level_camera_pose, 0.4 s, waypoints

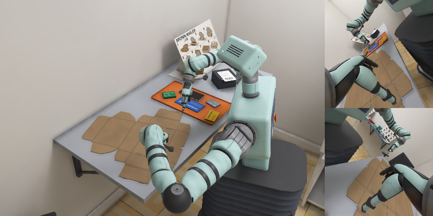R 123 966 1365, -4 99 -10, -37 -10 -92, 60, tips 13 -11 103, 13 88 104, 5 37 66. L 9 969 1041, 3 99 10, -30 11 -95, 60, tips 13 11 103, 13 -88 104, 5 -37 62. Base. Camera 1098, 0 59 81, 100 0 0
R531742591496599490463490408060t500500500i500500500m500500500 L502742510503599510470511405060t500500500i500500500m500500500 B500500500

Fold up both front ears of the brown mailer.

R531746591496599490463489408047t500509500i500490496m500500496 L503746510503599510470510405047t500491500i500510496
